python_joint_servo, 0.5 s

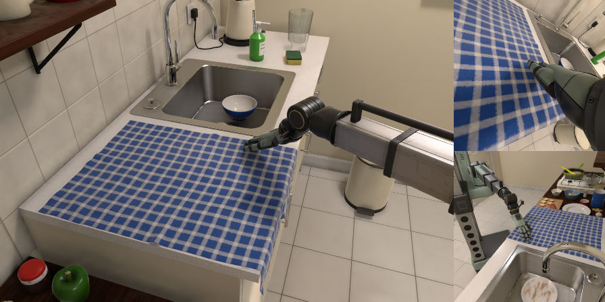R joints 78 84 108 108 -2 -52 4, 205 -692 908, -1 8 -100, 15 -99 -8, 30, tips 56 104 74, 27 143 96, 5 153 102, -18 145 97. Torso joints 669. Camera 680 -18 1564, -36 -72 -60, -89 45 0
arm.servo_j([1.363, 1.473, 0.108, 0.108, -0.042, -0.905, 0.077])
arm.gripper.move(0.030)
arm.move_thumb(0.056, 0.104, 0.074)
arm.move_index(0.027, 0.143, 0.096)
arm.move_middle(0.005, 0.153, 0.102)
arm.move_ring(-0.018, 0.145, 0.097)
torso.move(0.669)

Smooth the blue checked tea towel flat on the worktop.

arm.servo_j([1.361, 1.498, 0.109, 0.109, -0.042, -0.944, 0.080])
arm.gripper.move(0.028)
arm.move_thumb(0.056, 0.103, 0.074)
arm.move_middle(0.003, 0.150, 0.106)
